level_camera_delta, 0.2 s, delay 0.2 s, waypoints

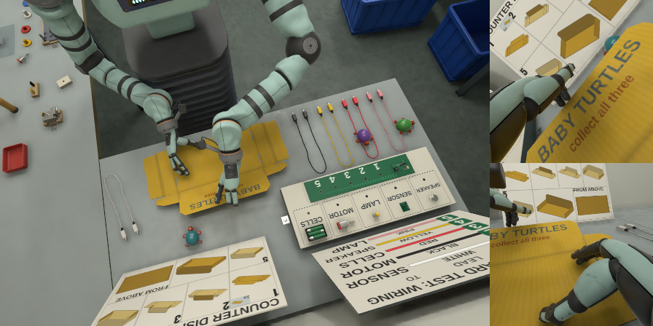R -215 839 306, 68 66 -32, -35 -10 -93, 81, tips 16 -7 103, 18 89 104, 4 89 105. L -83 814 192, 2 98 -21, -11 21 97, 0, tips 54 -80 67, 19 -68 88, 4 -71 93. Base. Camera 853, -5 94 33, 100 6 0

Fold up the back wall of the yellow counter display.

R500512502504501501489t489503500i500500500m490487502 L499499503501500500500t499500500m500509498 B501499500
